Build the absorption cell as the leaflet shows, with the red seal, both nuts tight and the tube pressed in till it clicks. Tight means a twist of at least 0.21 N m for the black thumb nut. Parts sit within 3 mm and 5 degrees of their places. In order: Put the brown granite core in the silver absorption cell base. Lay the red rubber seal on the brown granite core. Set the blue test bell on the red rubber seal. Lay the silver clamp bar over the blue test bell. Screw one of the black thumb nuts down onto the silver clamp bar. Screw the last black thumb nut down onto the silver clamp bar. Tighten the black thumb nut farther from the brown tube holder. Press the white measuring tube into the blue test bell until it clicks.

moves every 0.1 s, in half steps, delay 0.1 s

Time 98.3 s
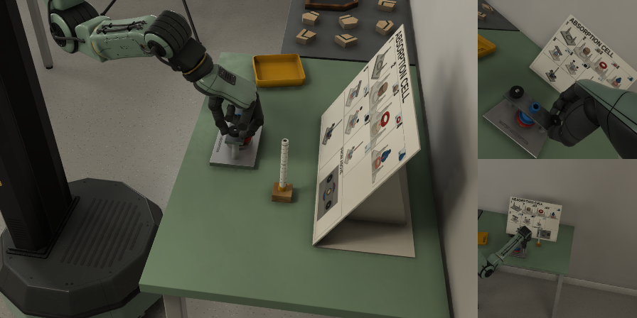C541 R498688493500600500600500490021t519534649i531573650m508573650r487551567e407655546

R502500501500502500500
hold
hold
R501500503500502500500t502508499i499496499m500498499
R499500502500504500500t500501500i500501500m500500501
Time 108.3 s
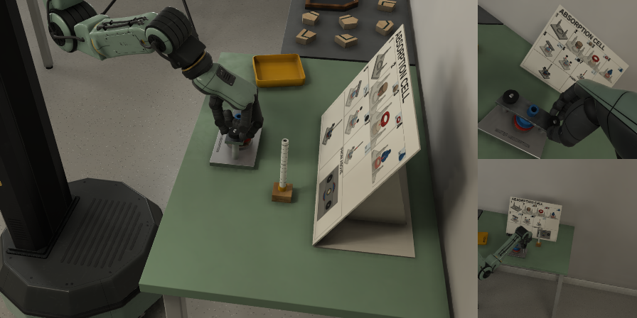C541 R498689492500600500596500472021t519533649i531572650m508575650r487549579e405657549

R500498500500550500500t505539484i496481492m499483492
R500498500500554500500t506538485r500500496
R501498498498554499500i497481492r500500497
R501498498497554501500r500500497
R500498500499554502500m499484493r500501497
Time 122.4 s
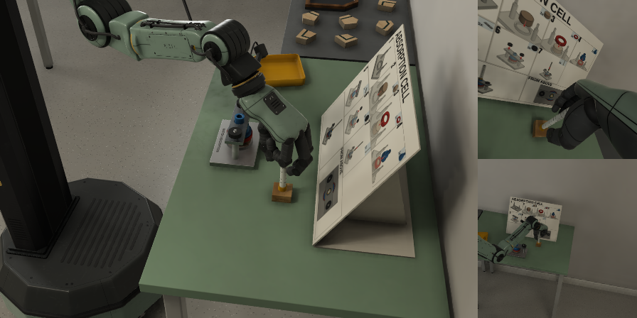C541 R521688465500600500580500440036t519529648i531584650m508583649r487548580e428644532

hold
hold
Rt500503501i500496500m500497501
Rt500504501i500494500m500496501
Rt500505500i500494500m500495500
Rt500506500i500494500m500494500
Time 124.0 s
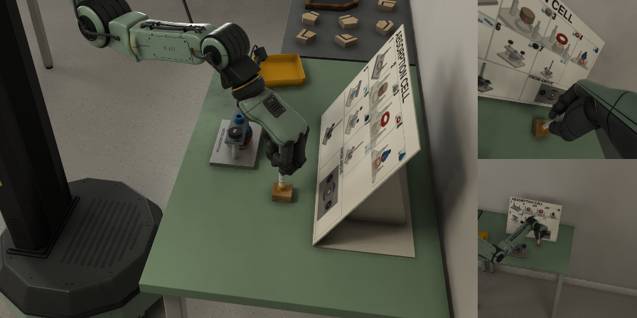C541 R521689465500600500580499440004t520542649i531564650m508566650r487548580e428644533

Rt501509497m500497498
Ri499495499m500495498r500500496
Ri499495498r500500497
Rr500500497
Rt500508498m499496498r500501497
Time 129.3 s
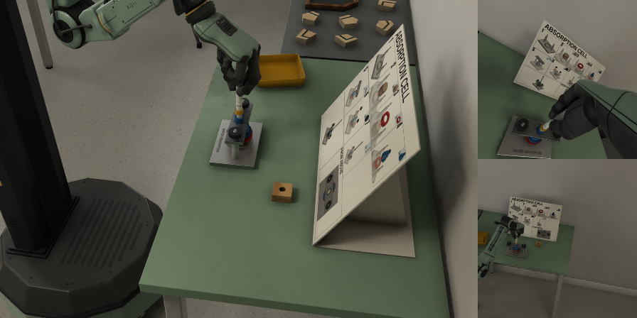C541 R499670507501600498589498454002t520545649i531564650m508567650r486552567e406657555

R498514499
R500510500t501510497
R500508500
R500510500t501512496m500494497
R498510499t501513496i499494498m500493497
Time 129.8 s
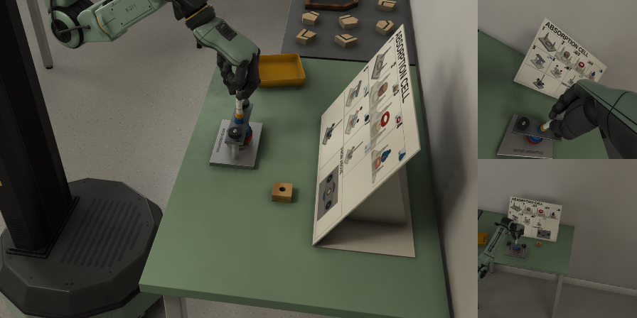C541 R499673507502600498589497454001t520545649i531564650m508566650r486552567e405658555

Rt501514496i499493498m500492497
hold
Rt501513495
R499510502
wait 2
R500506500
R500502500
R500498500
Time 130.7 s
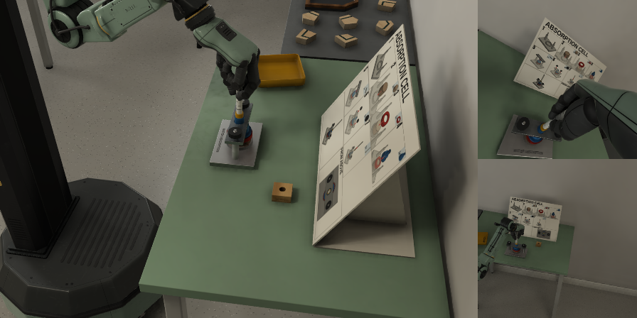C541 R499673507502600498589497454000t520545648i531563650m508566650r486552567e404658555

R500496500
Rt500510497i498496498m499494497
hold
Rt500511497i498495498
Rt501513496m500493497
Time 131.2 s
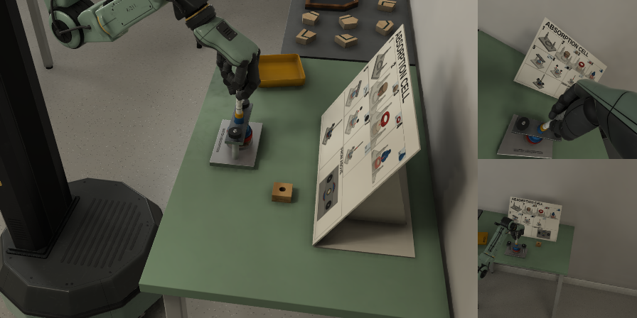C541 R499672507501600498589498454001t520545648i531563650m508566650r486552567e405658555

Rt501510497i499495498m500495497
R500496500500502500500t500503499i500498499m500498499
R499496502500504500500t500499500i500501500m499500500
R500498500500506500500m500501500
R500498500500506500500t500499500i499501500
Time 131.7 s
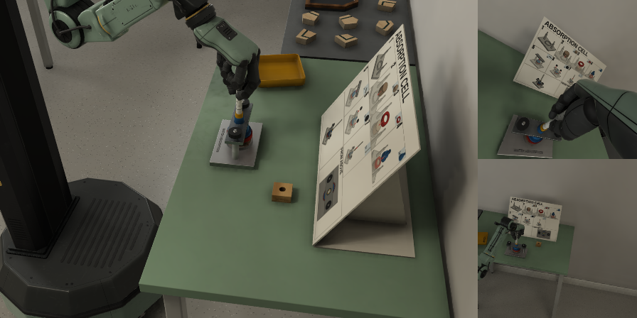C541 R499672507501600498588498452003t520544649i531564650m507567650r486552567e405658555

R500498500500506500500t500499500i500501500m500501500
R500496500t500497500i500503500m500503500
R499480502500502500500t500494499i500509499m500507499r500498503
R499462502t500491500i500514499m500511499r500497507
R500442500t500489500i500513500m501511500r500497508
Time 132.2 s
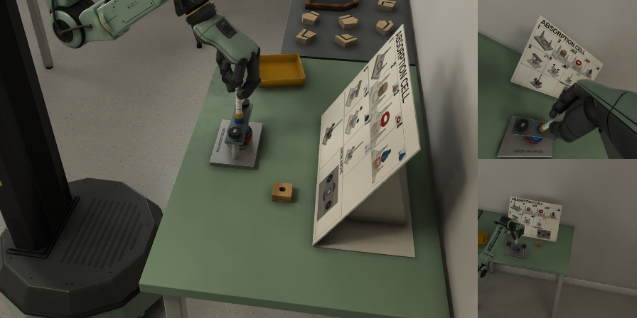C541 R499670507501600498586498449010t519540649i531569650m507571650r487551568e406657555

R501428498t500489501i500511501m501510501r500499507
R498422499t500489500i500510500m500510500r500500505
R500426500t500490500i500509500m500509500r500500504
R500442500t500494500
R500460500
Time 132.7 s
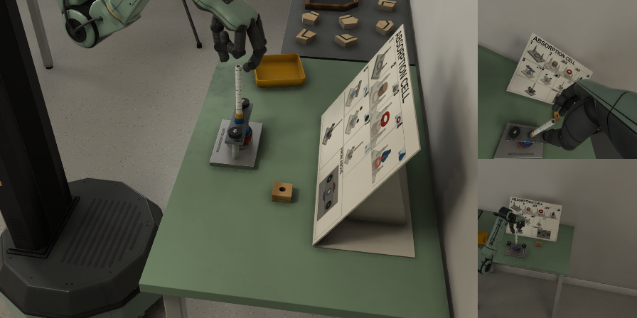C541 R499651507502600498586497448045t519524649i531588650m508588650r487549579e416654550

R500480500
R500494500
hold
hold
hold
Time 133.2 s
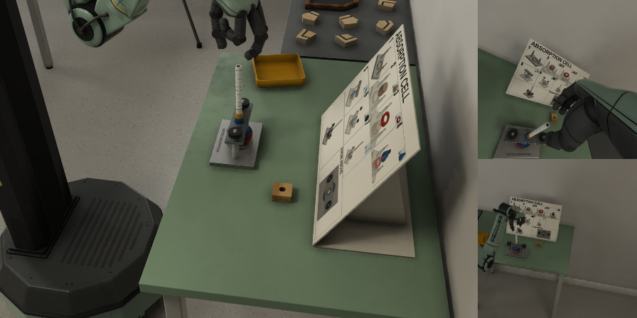C541 R499646507501600498586498449050t519521649i531590650m508591650r487549580e419652548

hold
hold
hold
hold
hold
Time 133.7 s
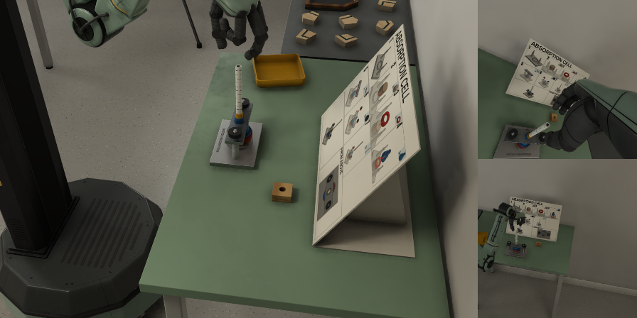C541 R499646507501600498586498449050t519521649i531590650m508591650r487549580e419652547

done
